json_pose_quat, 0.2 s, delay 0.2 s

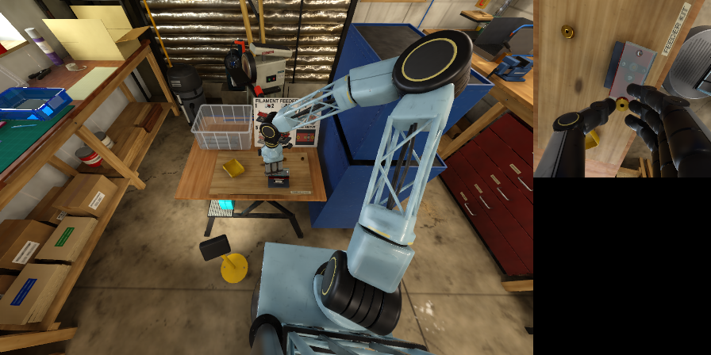R 587 249 131, 0 0 -100, -94 -35 0, 20, tips 0 -22 176, 30 16 177, 0 21 178, -30 16 177. Camera 12 211 870, 57 6 -82, 11 -99 0
{"arm": {"position": [0.587, 0.249, 0.131], "rotation": [0.000, -0.823, 0.568, -0.001], "gripper": 0.020, "thumb": [0.000, -0.022, 0.176], "index": [0.030, 0.016, 0.177], "middle": [0.000, 0.021, 0.178], "ring": [-0.030, 0.016, 0.177]}}

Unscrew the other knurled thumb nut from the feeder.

{"arm": {"position": [0.586, 0.249, 0.131], "rotation": [0.000, -0.821, 0.571, 0.000], "gripper": 0.033, "thumb": [0.000, -0.030, 0.175], "index": [0.030, 0.024, 0.177], "middle": [0.000, 0.028, 0.178], "ring": [-0.030, 0.024, 0.177]}}
